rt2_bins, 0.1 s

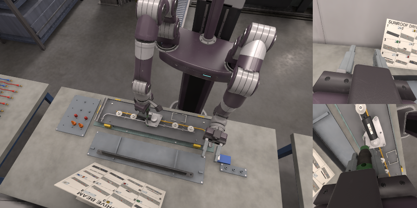R 420 -144 212, 0 0 -100, -100 3 0, 31. L 506 214 219, 100 6 -7, 6 -100 0, 45. Base. Camera 768 104 1015, -44 -24 -87, -43 90 -2

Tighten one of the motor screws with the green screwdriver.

0 128 128 129 128 128 128 255 128 128 128 128 128 128 133 128 128 128
